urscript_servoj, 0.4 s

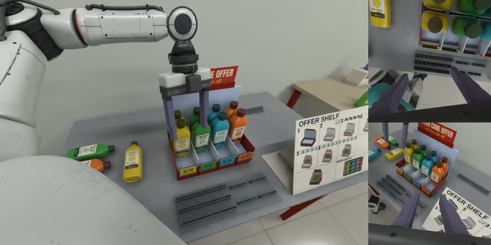R joints 105 45 -87 64 136 -83 -60, 573 -176 415, 7 74 -67, 99 -10 0, 44. L joints 120 55 -110 106 123 -87 116, 395 216 289, -16 -22 -96, 92 -38 -7, 96. Torso joints 396. Base. Head 36 42. Camera 138 49 592, 60 44 -67, 59 -81 0
servoj([1.8320, 0.7779, -1.5245, 1.1091, 2.3766, -1.4542, -1.0531]) # right
rq_move(167) # right
servoj([2.0934, 0.9553, -1.9234, 1.8483, 2.1436, -1.5159, 2.0173]) # left
rq_move(64) # left
set_torso([0.396])
set_base([0.000, 0.000, 0.0000])
set_head([0.6285, 0.7331])

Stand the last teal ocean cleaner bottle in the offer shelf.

servoj([2.0302, 1.0635, -1.9093, 1.7967, 2.3237, -1.5236, 2.0306]) # left
set_base([0.000, 0.000, 0.0003])
set_head([0.6275, 0.7330])
